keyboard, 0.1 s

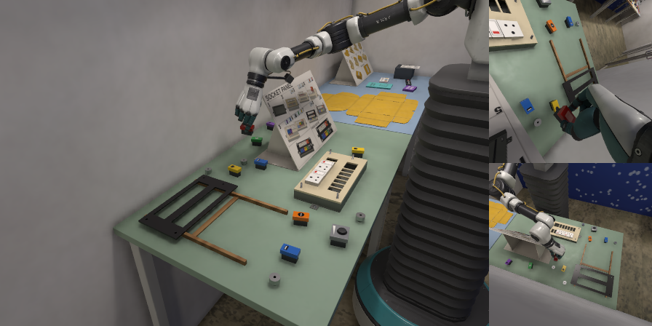R -6 419 1019, -26 92 30, -19 26 -95, 10, tips 17 29 124, 15 63 126, 7 45 63, -11 43 56, -22 42 51. Base. Camera 599, -2 48 87, 100 4 0

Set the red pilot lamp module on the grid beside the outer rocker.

> d13 f4 s9 i1 x10
